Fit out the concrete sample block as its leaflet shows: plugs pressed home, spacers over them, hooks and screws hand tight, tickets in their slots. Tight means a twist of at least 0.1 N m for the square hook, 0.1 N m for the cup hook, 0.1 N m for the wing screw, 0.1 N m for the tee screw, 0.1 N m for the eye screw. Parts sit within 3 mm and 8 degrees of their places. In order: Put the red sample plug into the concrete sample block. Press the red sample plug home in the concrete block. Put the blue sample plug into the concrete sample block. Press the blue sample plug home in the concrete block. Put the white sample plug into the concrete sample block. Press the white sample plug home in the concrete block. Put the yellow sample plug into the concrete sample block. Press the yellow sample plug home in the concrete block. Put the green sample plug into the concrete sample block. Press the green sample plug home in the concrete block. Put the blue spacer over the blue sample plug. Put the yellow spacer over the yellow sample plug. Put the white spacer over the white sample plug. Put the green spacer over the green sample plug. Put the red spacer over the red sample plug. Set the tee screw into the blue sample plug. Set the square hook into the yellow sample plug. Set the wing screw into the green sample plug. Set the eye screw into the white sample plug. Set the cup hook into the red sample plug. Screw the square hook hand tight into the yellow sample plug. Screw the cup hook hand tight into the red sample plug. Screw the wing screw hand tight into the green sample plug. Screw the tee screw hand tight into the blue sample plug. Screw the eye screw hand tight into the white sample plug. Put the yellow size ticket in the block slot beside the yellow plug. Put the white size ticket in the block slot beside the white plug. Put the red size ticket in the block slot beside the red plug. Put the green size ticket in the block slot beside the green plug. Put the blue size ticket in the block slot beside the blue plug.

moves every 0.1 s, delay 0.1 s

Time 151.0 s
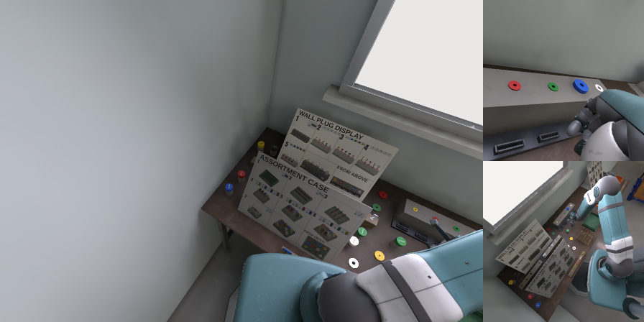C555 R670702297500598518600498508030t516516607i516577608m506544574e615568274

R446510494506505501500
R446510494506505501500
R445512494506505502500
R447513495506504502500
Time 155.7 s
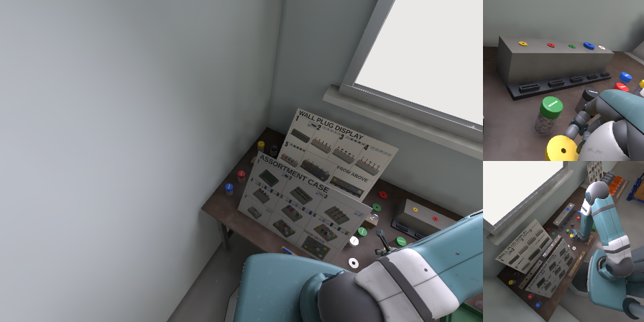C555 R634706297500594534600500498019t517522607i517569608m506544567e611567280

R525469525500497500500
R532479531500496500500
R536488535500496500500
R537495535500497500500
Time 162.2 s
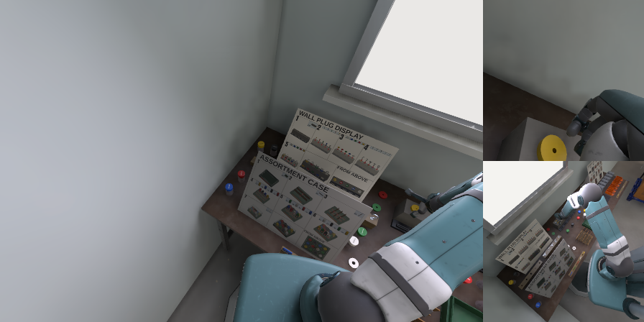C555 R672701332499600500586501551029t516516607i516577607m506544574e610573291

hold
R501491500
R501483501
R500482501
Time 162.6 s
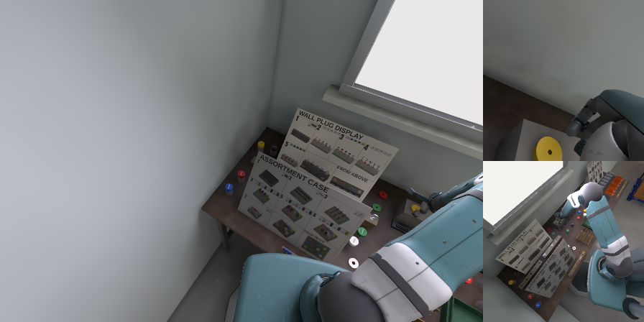C555 R673697332500600500586500551029t516516607i516577607m506544574e609570290

R500485501
R500492501
hold
R500500500
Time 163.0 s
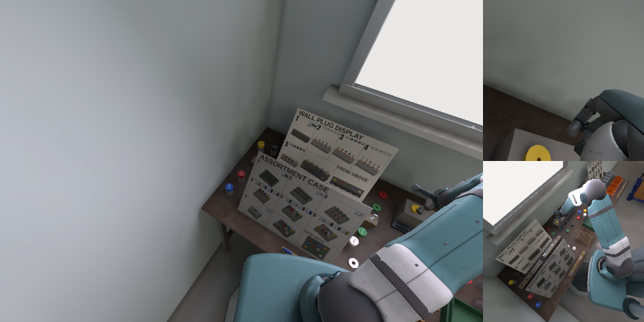C555 R673693333499600500586501552029t516516607i516577607m506544574e607568289

hold
B499500500
B492500497
B479500491
B465501484
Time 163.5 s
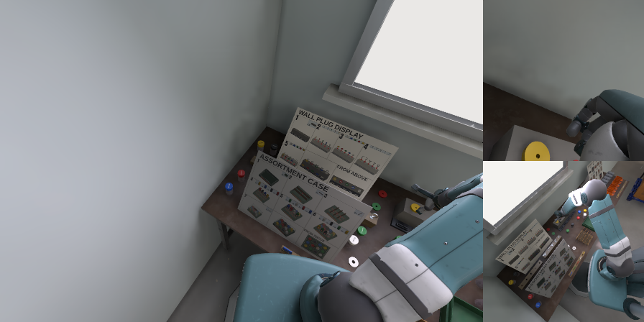C555 R673693332499600499586501552029t516516607i516577607m506544574e607568288

B453501478
R500499498 B446501476
B442501474
B443501474
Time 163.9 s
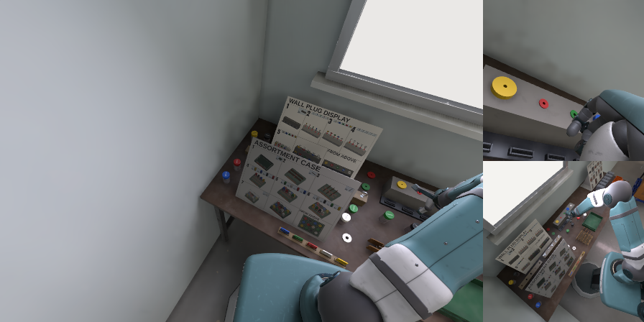C555 R673693332499600500586501551029t516516607i516577607m506544574e607568289

B447501476
B456501480
B468501485
R500501502 B483500493
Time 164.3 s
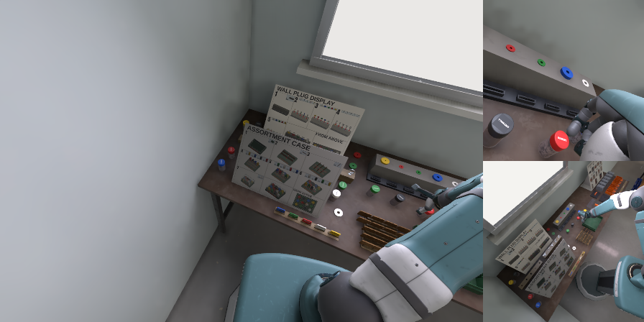C555 R673693333500600500586500551029t516516607i516577607m506544574e608568290

hold
hold
hold
hold
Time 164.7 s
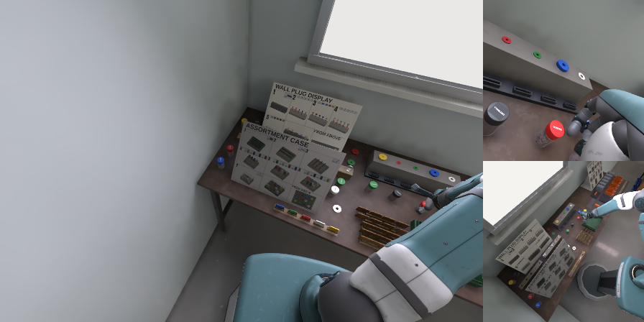C555 R673693333499600500586501552029t516516607i516577607m506544574e607568289

R500499499
hold
hold
hold
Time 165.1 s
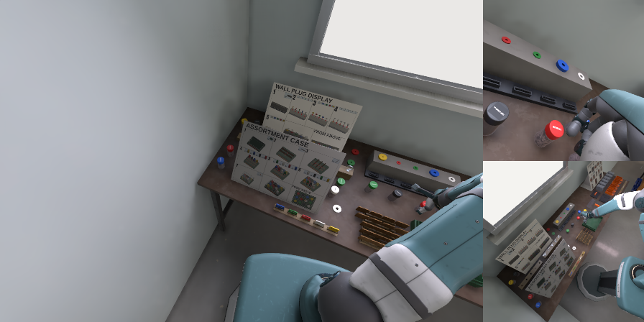C555 R673693333499600500586501551029t516516607i516577607m506544574e607568289

R488503501501500500500
R475506503501499501500
R464509505502499501500
R456511507503498501500
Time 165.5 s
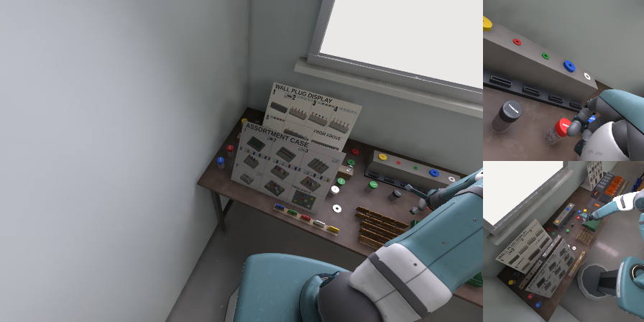C555 R663695334499600502585500552029t516516607i516577607m506544574e605566291

R451512507503497501500
R449512507503497502500
R448512507503497502500
R448512507503496502500
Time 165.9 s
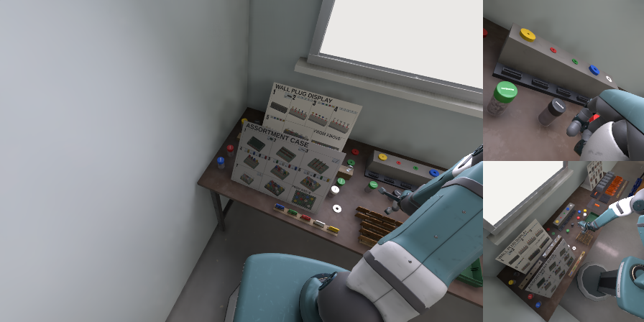C555 R642700337497600506583499556029t516516607i516577607m506544574e600565296

R445512506503496503500
R443512506503495503500
R443513507503494503500
R446515508503494503500
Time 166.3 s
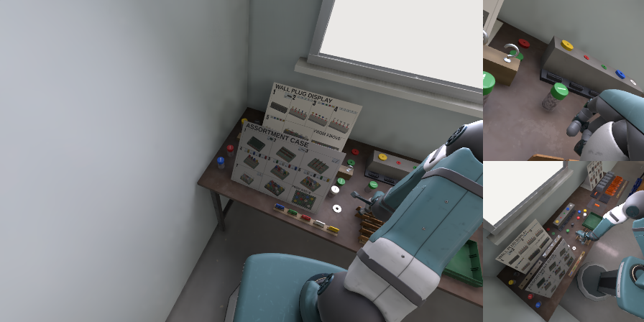C555 R618706339493599510578499562029t516516607i516577607m506544574e594567305

R454518507502494503500
R465521506502495502500
R481521504
R494519502
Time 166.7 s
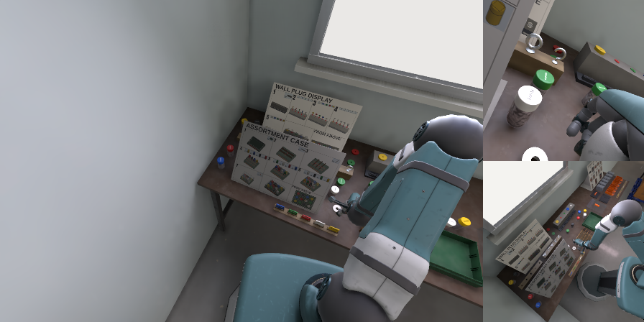C555 R603714341490599512574499567029t516516607i516577607m506544574e590575313

R500511501
hold
R500500501
hold
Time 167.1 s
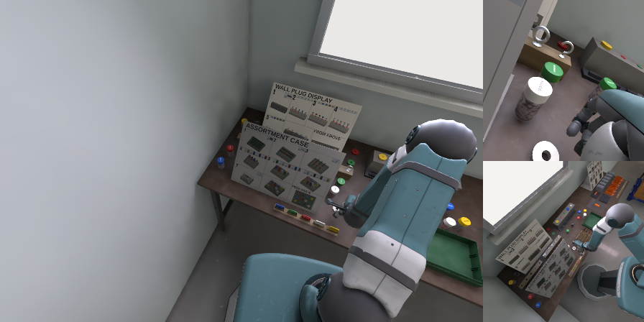C555 R603717342490599512574499567029t516516607i516577607m506544574e591578315

R500500500
hold
R500503502
R500509505500499500500
R500514506
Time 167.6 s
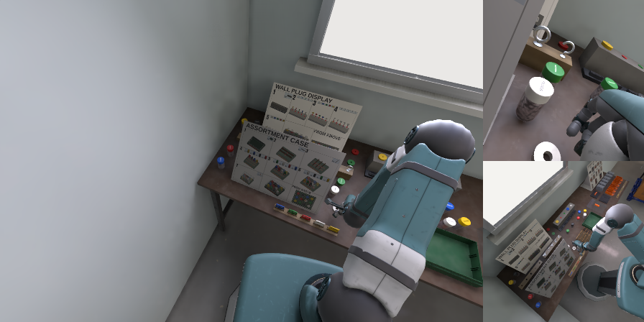C555 R603719343490599512574499567029t516516607i516577607m506544574e591580316

R501517505
R501516503
R501513501
R501509500
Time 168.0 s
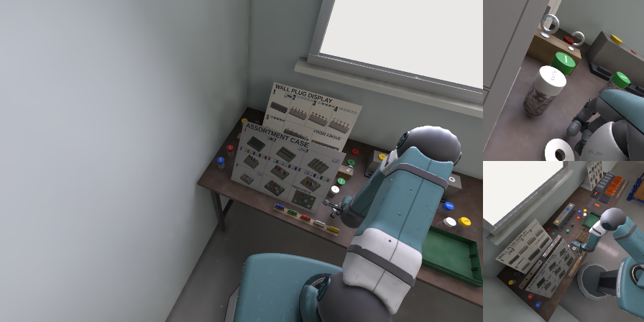C555 R604726344489599512574500568029t516516607i516577607m506544574e592586318

hold
R500502500
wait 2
Rt501505500i501495500
hold
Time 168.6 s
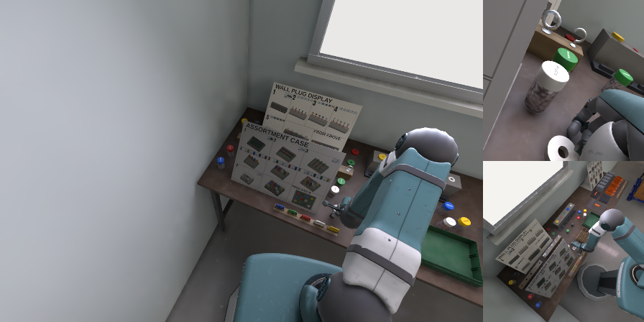C555 R604726345489599512574500568029t516517607i516577607m506544574e592587318

Ri501495500
Rt500503500i500495500
Rt500503500i500495500
Ri500495500
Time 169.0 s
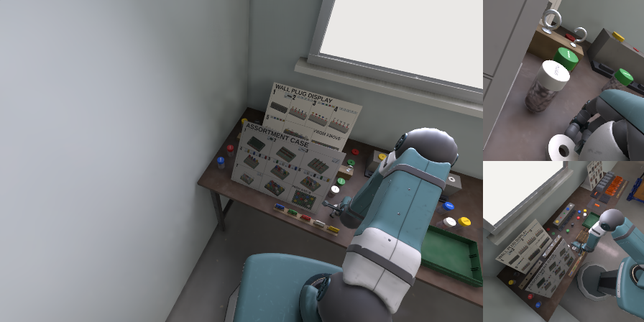C555 R604726344489599512574500568021t517521606i517570608m506544574e592587318

Rt499499500i500499500
Rt500501500i501498499m500500497
hold
Rt500504500i501496499m500500497
Rt500504499i500496499m500500497
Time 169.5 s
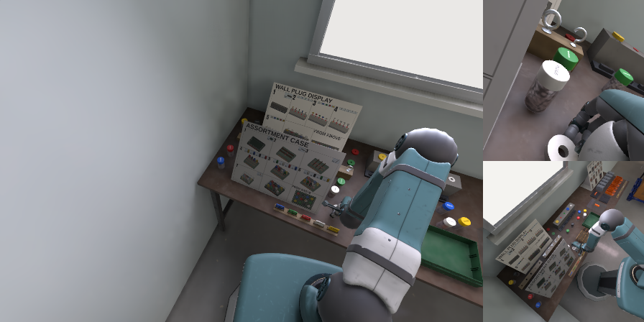C555 R604726344489599512574500568020t517521606i518569608m506544571e592587318

R500500500m500500497
R500498500m500500497
R500493500m500500497
R501487500t499501500i500497499
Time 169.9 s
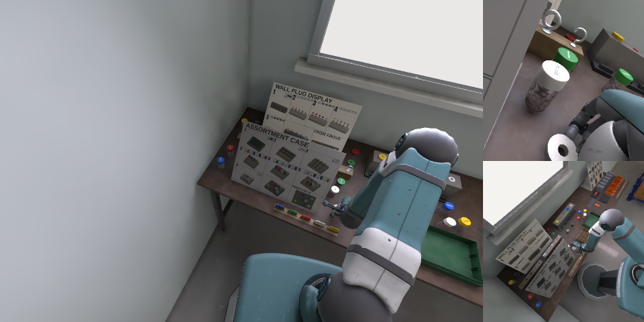C555 R604726344489599512574500568019t517523606i517569608m506544567e592586318

R500483500m500500499
R499482500m500500501
R500486501
hold
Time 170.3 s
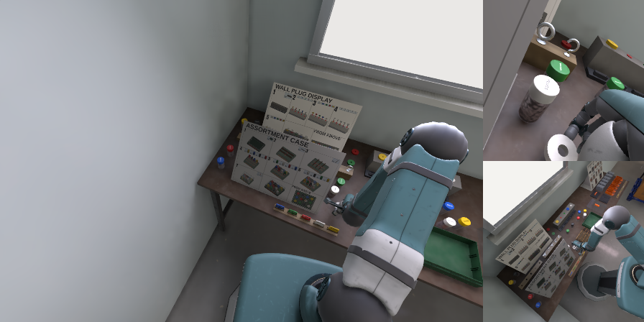C555 R604719344489599512574499568019t517523607i517569608m506544567e590579316

hold
hold
R499500500
hold
hold
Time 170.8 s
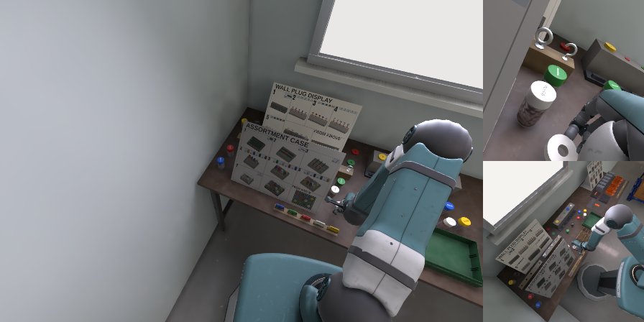C555 R604718345489599512574499568019t517523607i517569608m506544567e590579316

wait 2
R500491500
R500481500
R500473499
R500470499
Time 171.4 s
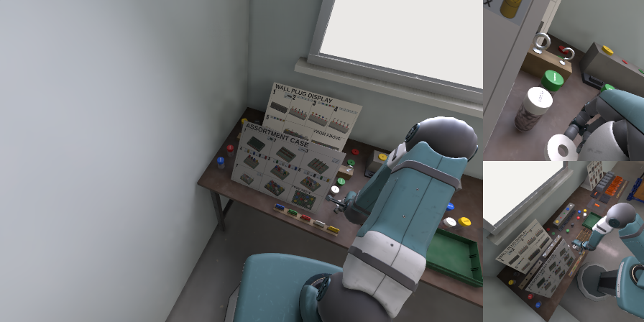C555 R604713344489599512574499568019t517523607i517569608m506544567e588572313

R500475500
R501484500
R501492500
hold
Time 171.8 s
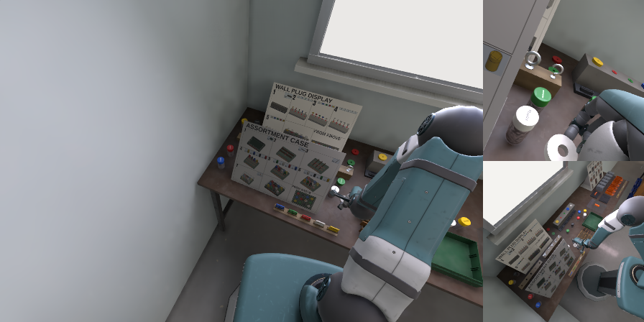C555 R604703344490599512574499568019t517523607i517569608m506544567e586564309

hold
hold
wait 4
B500500497
B500500489
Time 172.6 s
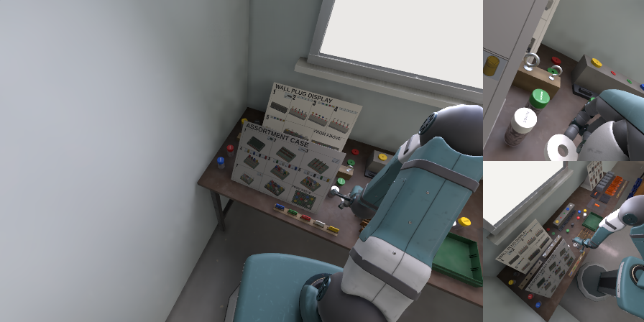C555 R604703344489599512574499568019t517523607i517569608m506544567e586564309

B500500478
R501500500 B500500466
B500500455
R501500500 B500500446
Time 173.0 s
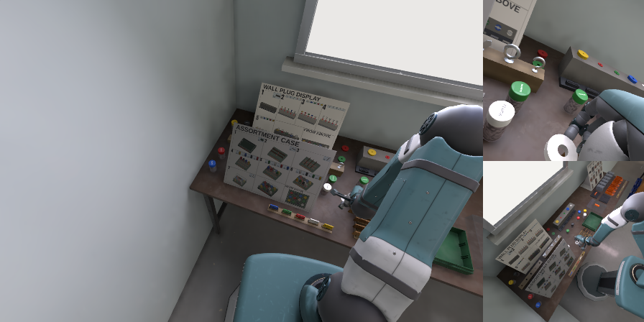C555 R604703344490599512574499568019t517523607i517569608m506544567e586564309

B500500438
B500500431
B500500426
R501500500 B500500424
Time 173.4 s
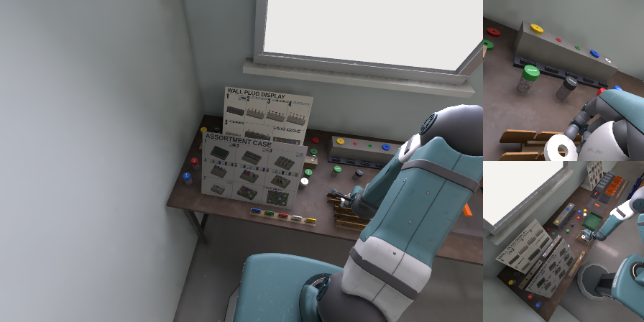C555 R604703344490599512574499568019t517523607i517569608m506544567e586564309

B500500423
B499500424
B499500426
B500500430
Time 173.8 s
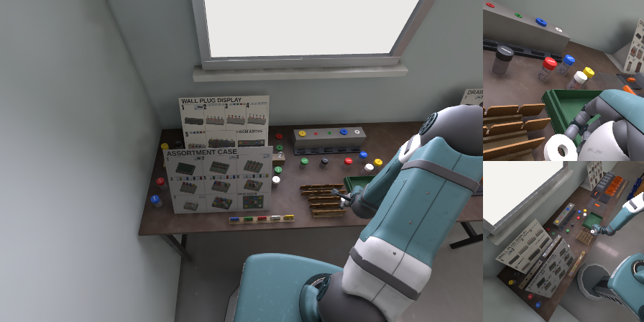C555 R604703344490599512574499568019t517523607i517569608m506544567e586564309

B500500437
R500500500 B500500445
B500500454
B500500463
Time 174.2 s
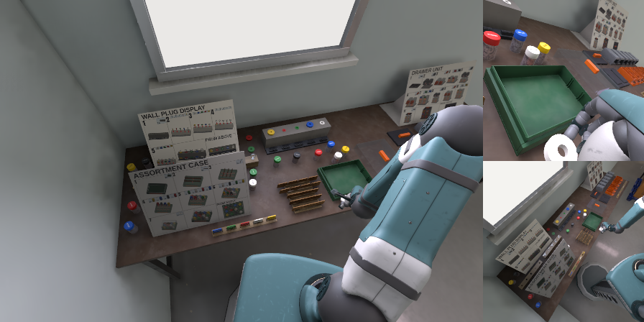C555 R604703344490599512574499568019t517523607i517569608m506544567e586564309

R500500500 B500500475
R499500500 B500500487
B503500496
B513500500
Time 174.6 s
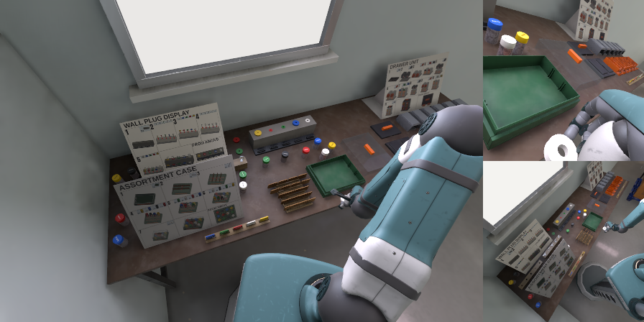C555 R604703345489599512574499568019t517523607i517569608m506544567e586564309

B527500501
B540500501
B550500501
R500500501 B556500501
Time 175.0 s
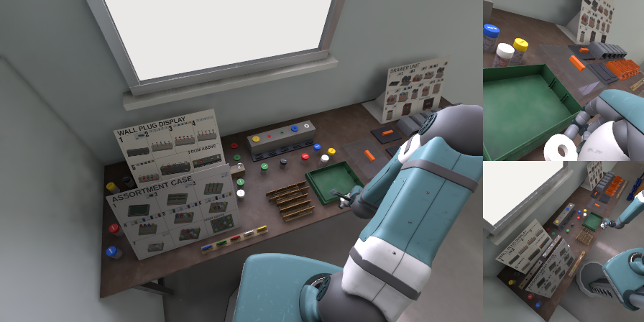C555 R604703344490599512574499568019t517523607i517569608m506544567e586564309

B559500501
B559500500
B555500499
B547500499
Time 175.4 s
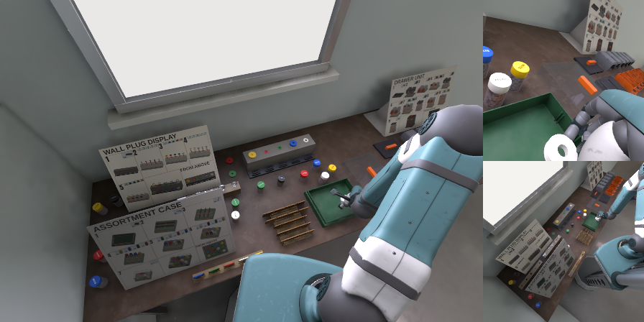C555 R604703344489599512574500568019t517523607i517569608m506544567e586564308

B535500500
B522500500
hold
hold
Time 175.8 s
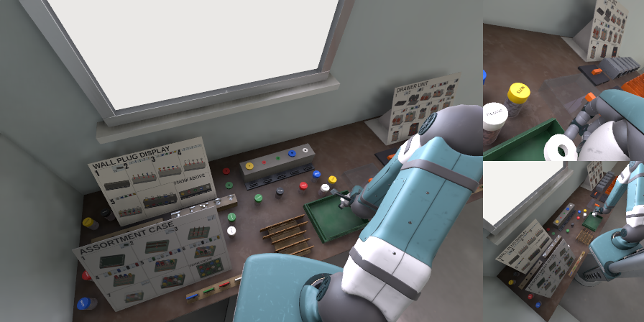C555 R604703344489599512574500568019t517523607i517569608m506544567e586564308

hold
hold
hold
hold
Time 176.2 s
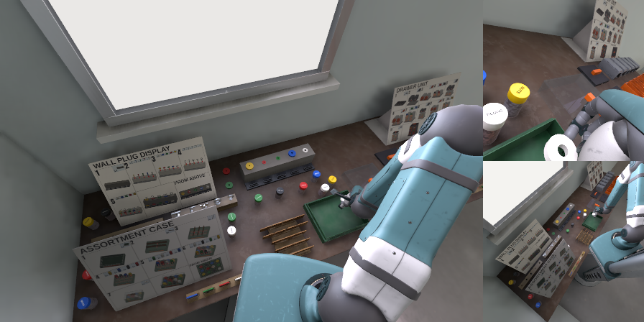C555 R604703344489599512574499568019t517523607i517569608m506544567e586564308

hold
hold
hold
R496498510500498500500
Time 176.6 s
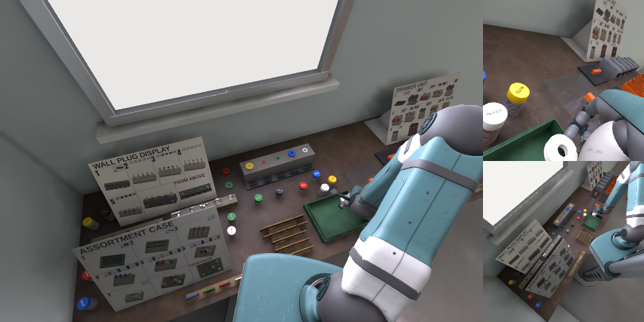C555 R604703344489599512574499568019t517523607i517569608m506544567e586564309

R492497521500495500500
R487497533500493500500
R482496541500492500500
R479494545500491501500
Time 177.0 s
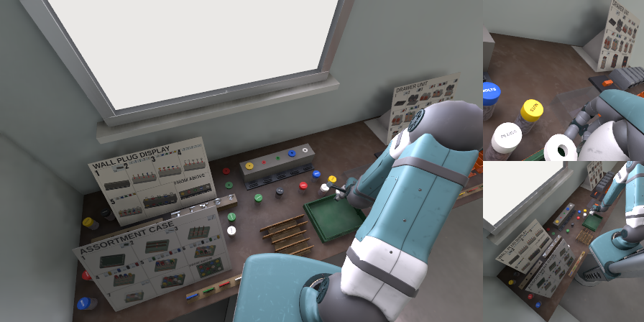C555 R599702358488599511567500575019t517523607i517569608m506544567e580564312

R477492547500491501500
R477492548501492500500
R478493549501492500500t500502499
R479493549500493501500i501496499
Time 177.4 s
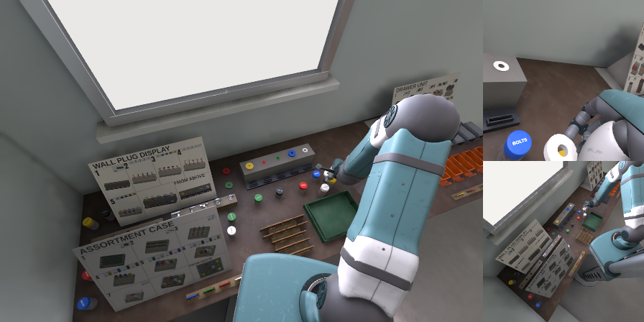C555 R590698378486599510557500583019t517523607i517569608m506544567e572565317

R479493548500494501500t500502498m500500499
R479493547501494500500m500500498
R479494547501494500500i500495499
R481495545501495500500
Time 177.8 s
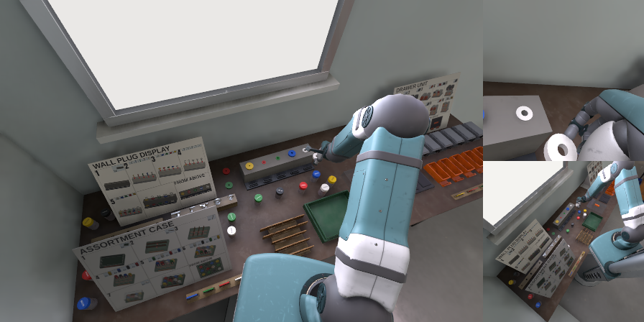C555 R581696399485598508549500587019t517523606i517569608m507544565e566570323

R483499539501496500500
R489507523
R495512507500499500500
R498509500i501496498
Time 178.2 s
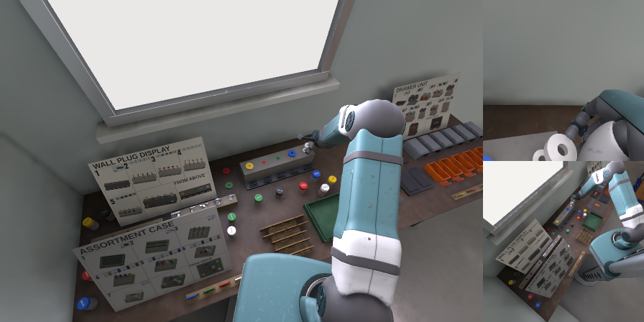C555 R577698410484598507545501589019t517523606i517569608m507544565e563577327

Rt500500499i501497499
R500500500501500500500m500500501
Rt500501500m500500502
Ri500497499
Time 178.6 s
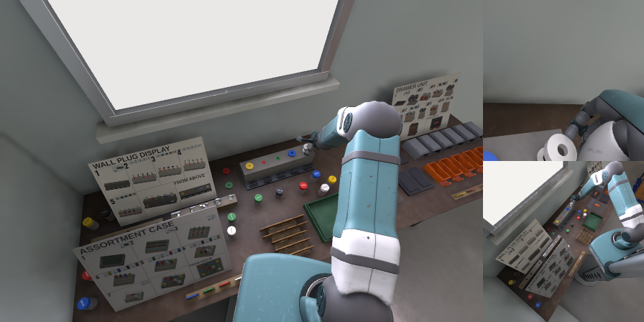C555 R576699410484598508545500589019t517522606i517569608m506544566e563577327

R500501500
R499506501501499499500
R498510503502497498500
R498512504502497498500
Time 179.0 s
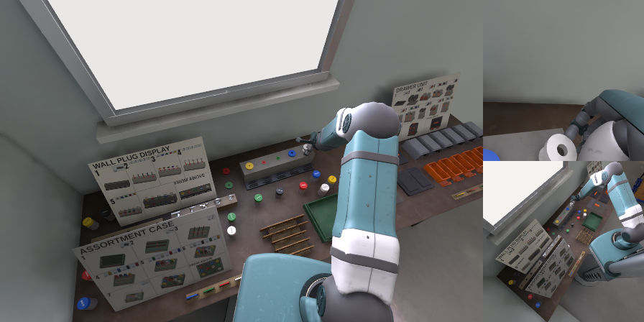C555 R576701411486599509543498590019t517523607i517569608m506544567e563579328

R499511502
R501508501
R501506500
hold
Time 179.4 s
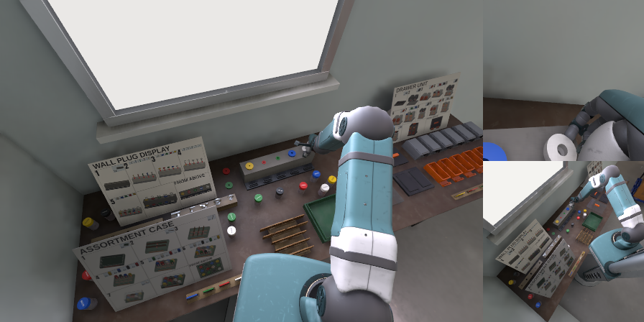C555 R576705412486599510542497591019t517523607i517569608m506544567e563583329

hold
hold
Ri500498500
Rt500500501i500499500
Rt500498500i500502500
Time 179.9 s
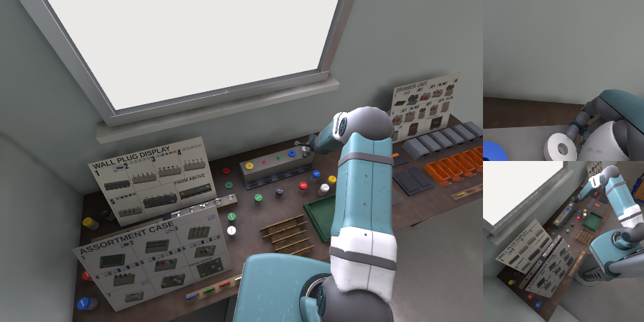C555 R576705412486599510542497591019t517523606i517569608m506544567e563583330

Rt499495501i499504500
Rt497492501i499509499m500500502
Rt497492501m500500504
R500502500500499499500t498493501i500504499m500500505
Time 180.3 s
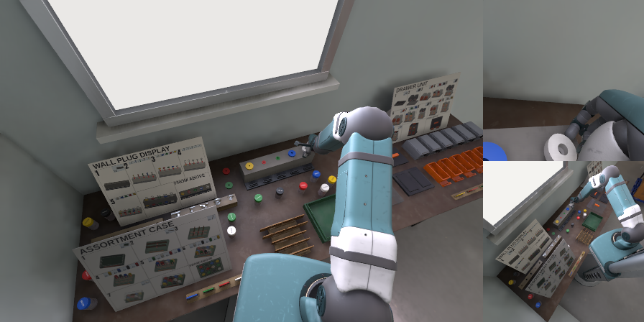C555 R576705412486599510542497591027t515518607i516576608m506544568e563582329

Rt500494500m500500504
R500499498500500500500i500499500m500500503
R500493498
R501489498
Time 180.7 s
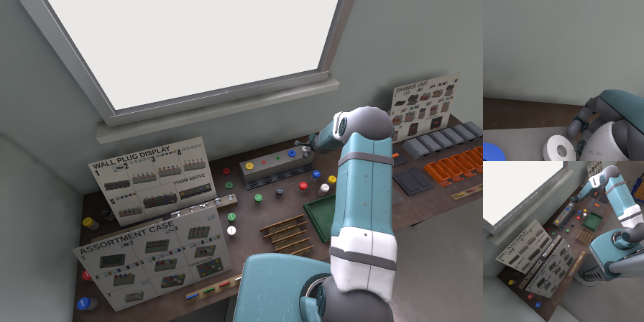C555 R576704411487599509541497591033t515513608i516578607m506544573e563581329

R501489497t501503499
R501493497
R501497498t501503499
hold
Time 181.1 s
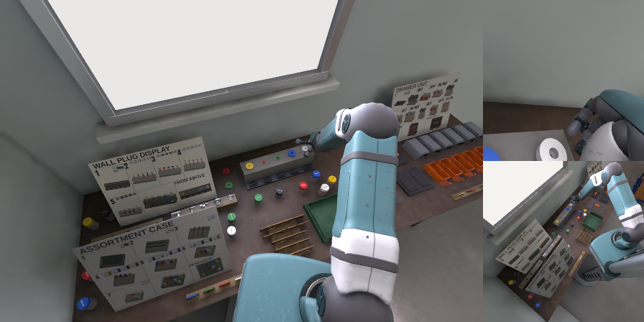C555 R577700410487599510541496591030t516515607i516577607m506544574e563578328

hold
hold
R502501500498495496500
R504503500495490493500
R505506499494488491500
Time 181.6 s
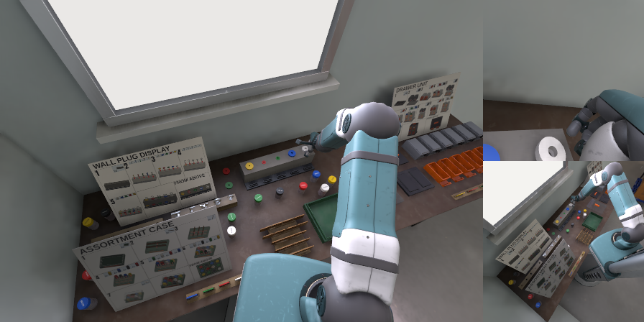C555 R577701410491599507537497593029t516516607i516577607m506544574e563579328

R505508499495488491500
R503508498497492494500
R500507498
R498505497
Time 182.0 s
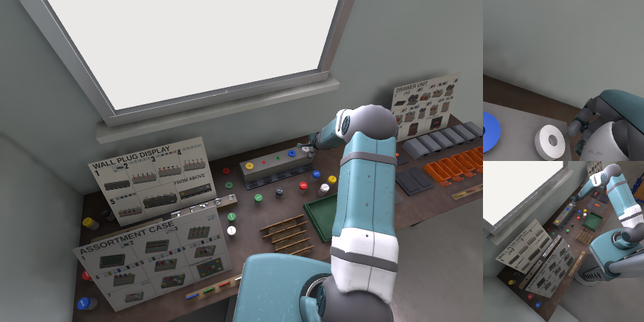C555 R579704409500600500523500597029t516516607i516577607m506544574e564581329

R497502497500500500500
R498500498
R498499498
hold
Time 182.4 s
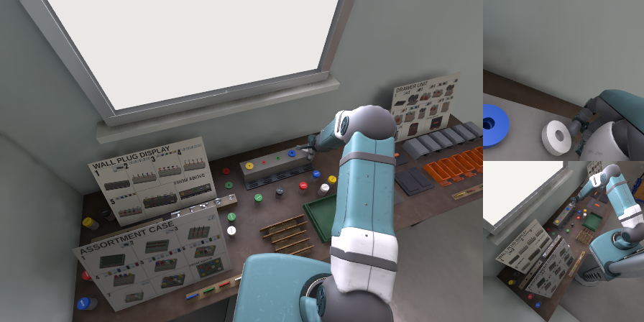C555 R578705408500600500523500597029t516516607i516577607m506544574e563581329

hold
R501497501
R502494503
R499490504500499500500
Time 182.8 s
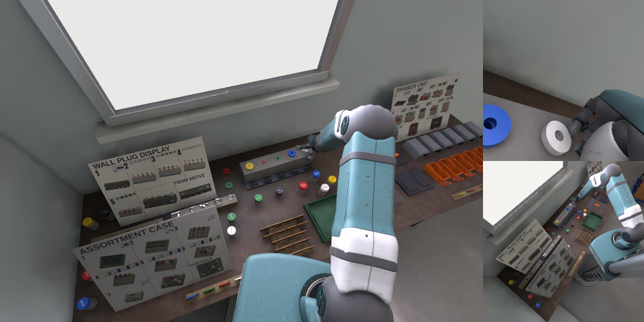C555 R578704408500600500523500597029t516516607i516577607m506544574e563580328

R495488505
R495492503
hold
hold
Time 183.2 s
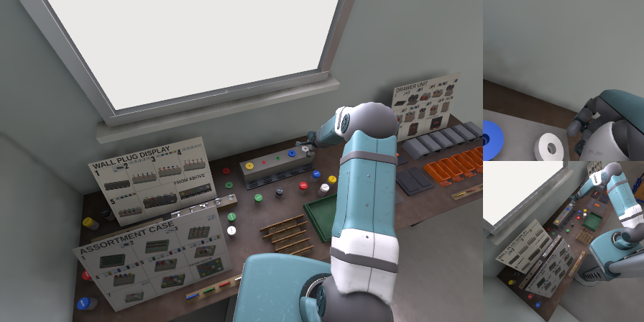C555 R577700410500600500522500598029t516516607i516577607m506544574e562578328

hold
R500507501
R501513501
R500511500
